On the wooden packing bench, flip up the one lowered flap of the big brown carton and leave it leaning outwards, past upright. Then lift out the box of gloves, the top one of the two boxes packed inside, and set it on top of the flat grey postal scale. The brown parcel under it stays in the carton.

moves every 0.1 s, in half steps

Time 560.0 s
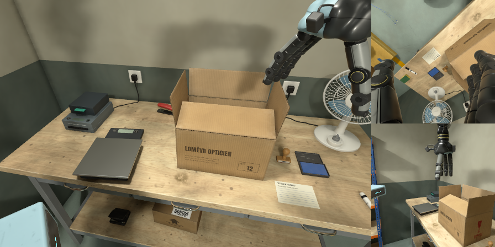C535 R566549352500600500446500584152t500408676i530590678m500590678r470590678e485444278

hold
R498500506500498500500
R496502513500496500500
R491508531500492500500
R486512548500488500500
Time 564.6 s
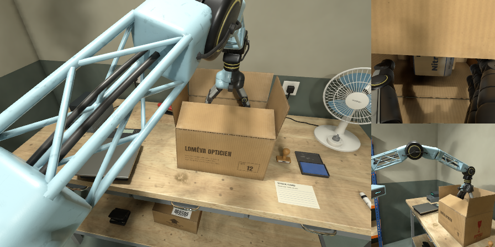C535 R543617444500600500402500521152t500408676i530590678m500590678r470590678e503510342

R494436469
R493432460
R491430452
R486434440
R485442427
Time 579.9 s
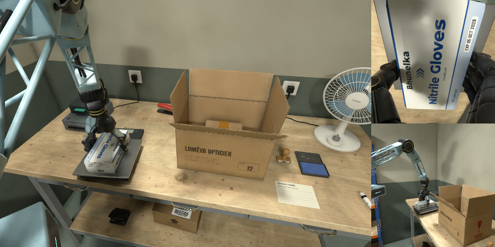C535 R412654424500600500400500509124t500423676i530571678m500571678r470571678e440497355

Ri500507500m500507500
Rt500498500
Rt500502500r500501500
Rt500504500i500499500m500499500r500499500
R500492500t500499500i500503500m500503500r500502500
R500482500t500494500i500506500m500506500r500506500
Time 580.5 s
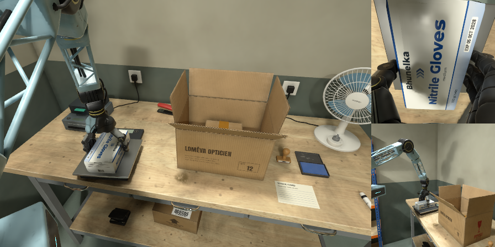C535 R412654424500600500400500509134t500420676i530578678m500578678r470578678e440496355

R500464500t500491500i500508500m500508500r500508500
R501446498t500492501i500509501m500505502r500508501
R501422498t500496501i500507500m500505501r500507500
R501402498t500496500m500505500
R499392498t500497499
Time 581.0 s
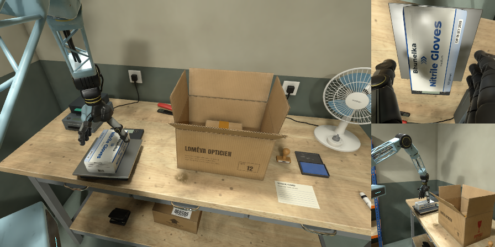C535 R412638424500600500400500509152t500410677i530590678m500589679r470590678e442486349

R500390500
R500400500
R502414501
R502438501
R500460500
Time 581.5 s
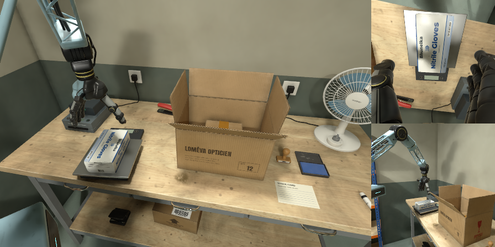C535 R412614424500600500400500509152t500408676i530590678m500591678r470591678e444473339

R500480500
R500492500
hold
hold
hold
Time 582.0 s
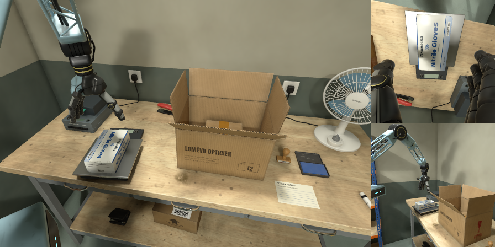C535 R412612424500600500400500509152t500408676i530590678m500591678r470591678e445472338

hold
hold
hold
hold
hold
